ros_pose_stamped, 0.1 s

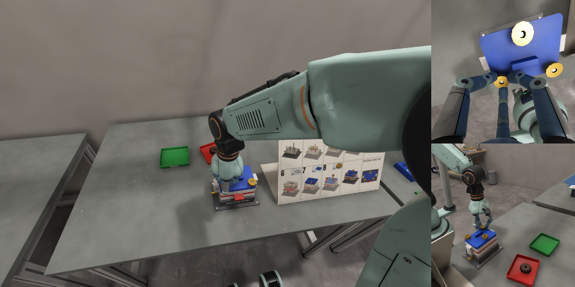R 347 73 126, 0 -1 -100, -78 -62 1, 20, tips 0 -20 146, 13 9 145, -15 9 146. Base. Camera 56 187 620, 69 -19 -70, -27 -96 0
pose: {position: {x: 0.3468, y: 0.0727, z: 0.1257}, orientation: {x: 0.901, y: -0.434, z: 0.000, w: 0.006}}
gripper: {position: 0.0198}
thumb: {thumb_x: 0.0000, thumb_y: -0.0197, thumb_z: 0.1462}
index: {index_x: 0.0133, index_y: 0.0089, index_z: 0.1454}
middle: {middle_x: -0.0154, middle_y: 0.0094, middle_z: 0.1463}
base: {forward: 0.0000, left: 0.0000, turn_left: 0.000}

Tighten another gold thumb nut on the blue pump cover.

pose: {position: {x: 0.3476, y: 0.0744, z: 0.1252}, orientation: {x: 0.901, y: -0.434, z: -0.001, w: 0.003}}
gripper: {position: 0.0049}
thumb: {thumb_x: 0.0000, thumb_y: -0.0008, thumb_z: 0.1363}
index: {index_x: -0.0039, index_y: -0.0005, index_z: 0.1349}
middle: {middle_x: 0.0000, middle_y: -0.0130, middle_z: 0.1329}
base: {forward: 0.0001, left: 0.0000, turn_left: 0.000}
